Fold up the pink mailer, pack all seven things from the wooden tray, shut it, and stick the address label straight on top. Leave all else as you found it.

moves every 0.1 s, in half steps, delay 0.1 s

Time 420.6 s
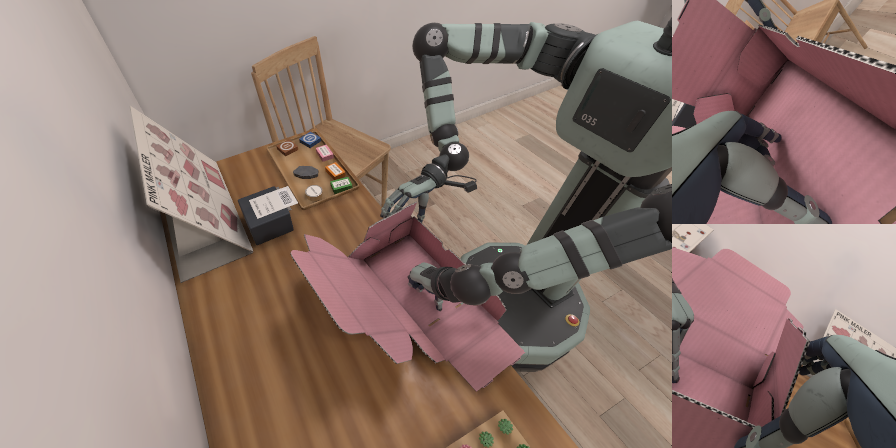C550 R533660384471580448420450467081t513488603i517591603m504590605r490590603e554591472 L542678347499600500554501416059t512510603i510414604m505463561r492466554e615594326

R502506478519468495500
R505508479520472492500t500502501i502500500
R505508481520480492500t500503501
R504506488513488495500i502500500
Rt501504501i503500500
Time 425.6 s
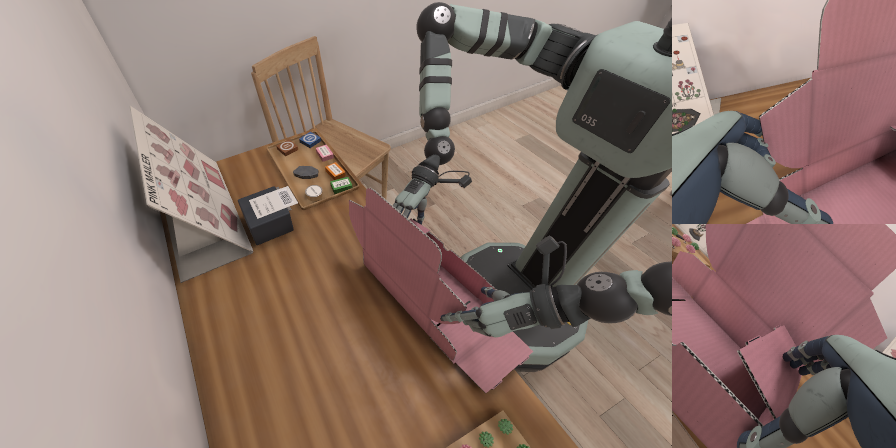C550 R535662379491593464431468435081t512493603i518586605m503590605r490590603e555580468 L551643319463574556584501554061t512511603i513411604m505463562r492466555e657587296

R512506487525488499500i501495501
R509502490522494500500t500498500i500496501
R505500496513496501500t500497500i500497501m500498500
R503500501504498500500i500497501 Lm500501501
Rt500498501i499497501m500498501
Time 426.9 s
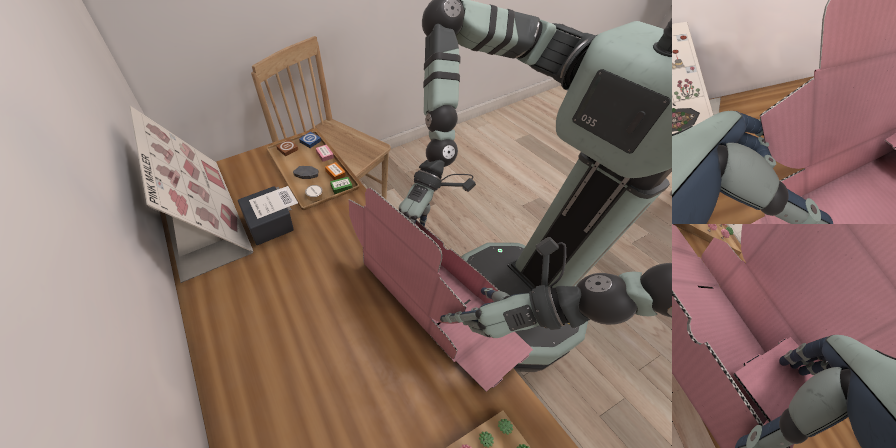C550 R537663377492597478436478427081t512490603i518580606m504590605r490590603e556575461 L551643319463574556584501554061t512511603i513411604m505464563r492466555e657587296

Ri500502499
Ri500503500m500498500 Lm501500500
Ri500506499
Ri500506499 Li501500500
Ri500505499 Lm500500501
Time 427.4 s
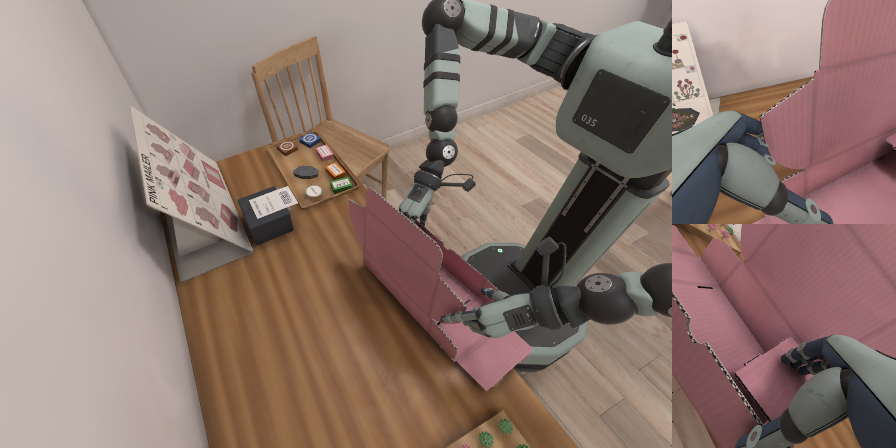C550 R537663377492597478436478427081t512490603i518587605m504590605r490590603e556575461 L551643319463574556584501554061t512511603i512411604m505463562r492466555e657587296

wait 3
Li500498499
hold
Li500497499
hold
Li500496498
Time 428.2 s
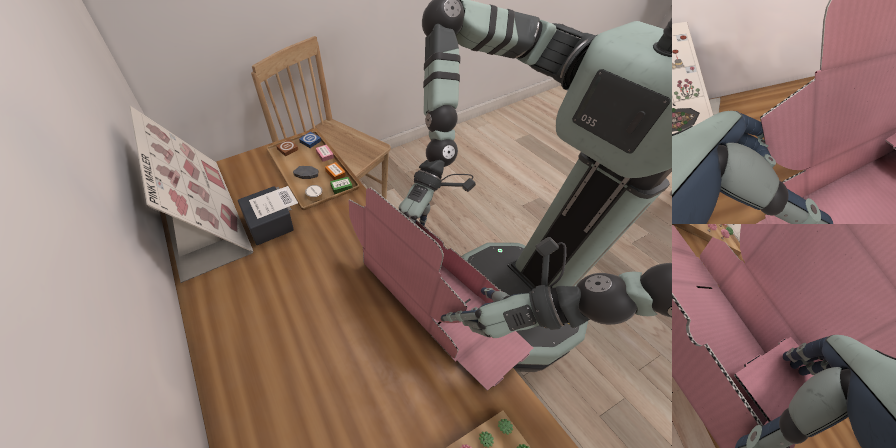C550 R537663377492597478436478427081t512490603i518588605m503589605r490590603e556575461 L551643319463574556584501554061t512511603i513411604m505463563r492466555e657587296

Li500498499
Li499500500
Li500499500
Lm500500499
Rm500499501
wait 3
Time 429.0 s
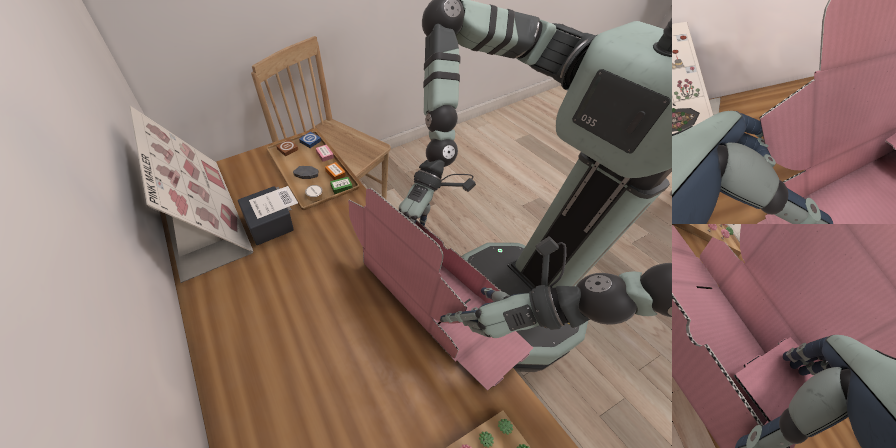C550 R537663377492597478436478427081t512490603i518588605m503589606r490590603e556575461 L551643319463574556584501554061t512511603i513411604m505463562r492466555e657587296

Lm499501500
hold
hold
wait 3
Rm500500499
hold
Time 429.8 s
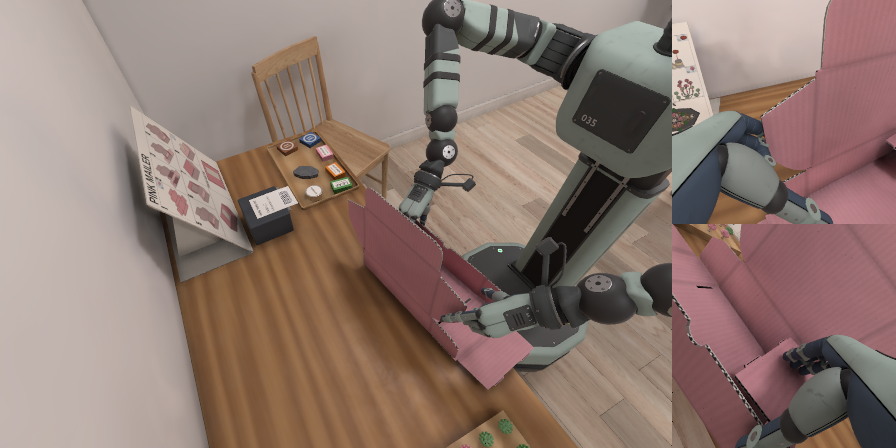C550 R537663377492597478436478427081t512490603i518588605m503589605r490590603e556575461 L551643319463574556584501554061t512511603i513411604m504464562r492466555e657587296

hold
Lm501500500
Rm501500501
Lm501499501
hold
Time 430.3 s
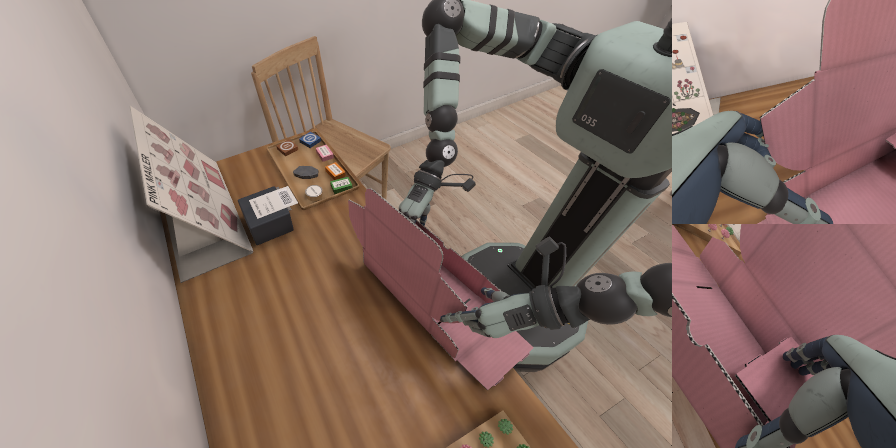C550 R537663377492597478436478427081t512490603i518588605m504590605r490590603e556575461 L551643319463574556584501554061t512511603i513411604m506463563r492466555e657587296

hold
Li500501500
hold
Rm500499500
Li500497499m500500499
hold
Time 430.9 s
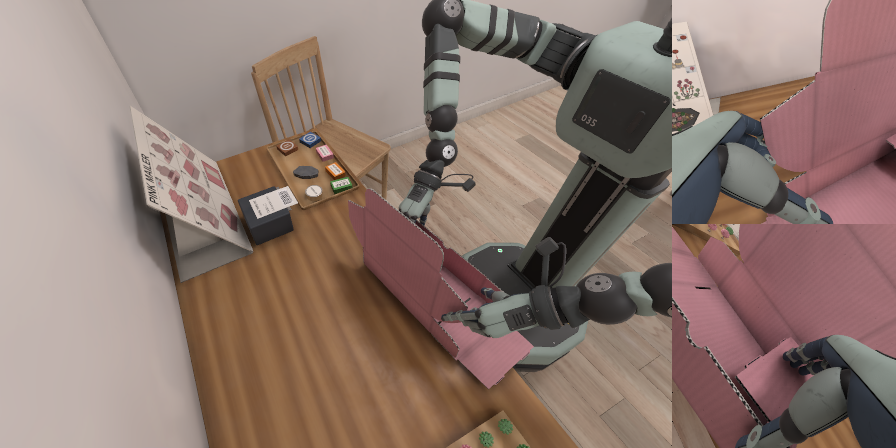C550 R537663377492597478436478427081t512490603i518588605m504590605r490590603e556575461 L551643319463574556584501554059t512511603i513414605m506463563r492466555e657587296

Rm499498501 Li500495498m499500499
Li500498499
hold
Li500499500m500501500
hold
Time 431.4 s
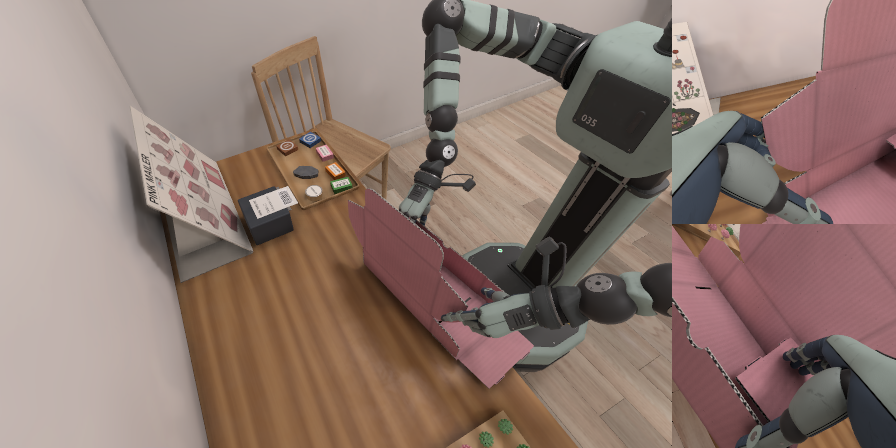C550 R537663377492597478436478427081t512490603i518588605m503590605r490590603e556575460 L551643319463574556584501554060t512511603i513413605m505463562r492466555e657587296

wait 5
Rm501498500
hold
hold
hold
Rm500499500
hold
Lm500499500
hold
hold
